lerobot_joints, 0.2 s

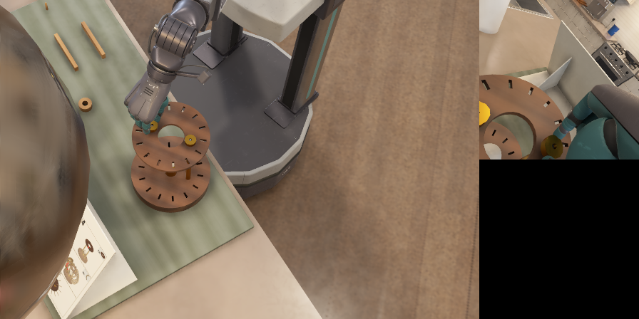R joints -24 112 46 -10 -76 15, 603 229 1173, 0 -1 -100, 99 15 0, 5, tips 15 28 122, 15 65 122, 7 32 72, -8 28 67, -17 31 57. Torso joints 680. Base. Camera 1178 838 2761, -37 -23 -90, -67 74 8
{"j1.pos": -23.8, "j2.pos": 111.6, "j3.pos": 46.0, "j4.pos": -9.6, "j5.pos": -76.0, "j6.pos": 14.6, "grip.pos": 6, "thumb_x.pos": 14.8, "thumb_y.pos": 28.5, "thumb_z.pos": 122.5, "index_x.pos": 15.4, "index_y.pos": 65.2, "index_z.pos": 122.4, "middle_x.pos": 6.8, "middle_y.pos": 32.2, "middle_z.pos": 72.0, "ring_x.pos": -8.0, "ring_y.pos": 28.1, "ring_z.pos": 66.9, "little_x.pos": -16.7, "little_y.pos": 31.0, "little_z.pos": 57.4, "t1.pos": 680.2, "forward.pos": 0.0, "left.pos": 0.0, "turn_left.pos": 0.0}

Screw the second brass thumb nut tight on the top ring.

{"j1.pos": -23.8, "j2.pos": 111.6, "j3.pos": 46.1, "j4.pos": -9.6, "j5.pos": -76.0, "j6.pos": 14.6, "grip.pos": 11, "thumb_x.pos": 7.3, "thumb_y.pos": 26.5, "thumb_z.pos": 122.4, "index_x.pos": 22.4, "index_y.pos": 67.8, "index_z.pos": 122.4, "middle_x.pos": 6.8, "middle_y.pos": 33.3, "middle_z.pos": 76.0, "ring_x.pos": -8.0, "ring_y.pos": 28.6, "ring_z.pos": 69.6, "little_x.pos": -16.6, "little_y.pos": 31.1, "little_z.pos": 60.2, "t1.pos": 680.2, "forward.pos": 0.0, "left.pos": 0.0, "turn_left.pos": 0.0}
